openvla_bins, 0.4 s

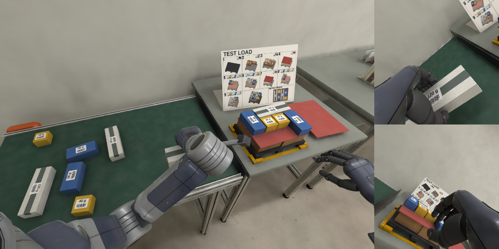R 407 127 528, -22 0 98, -22 -97 -5, 23, tips 15 28 125, 21 65 126, 4 65 125, -12 66 121, -28 67 110. L 20 84 578, -4 58 81, 27 79 -55, 49, tips 15 -15 124, 21 -79 125, 4 -79 125, -12 -79 122, -27 -78 109. Base. Camera 643, 0 -69 -73

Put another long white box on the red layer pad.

128 128 128 128 128 128 60 128 128 128 128 128 128 128 128 128 128 128 128 128 128 128 142 128 126 128 128 127 91 128 128 128 128 128 128 128 128 128 128 128 128 128 128 128 128 128 128
